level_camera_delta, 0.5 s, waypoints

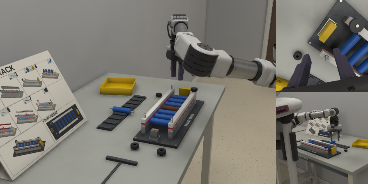R 163 414 1355, 0 100 1, 46 1 -89, 44. Base. Camera 1354, 0 34 94, 100 1 0

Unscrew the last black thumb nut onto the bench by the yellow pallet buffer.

R547498463499634500500 B500500500
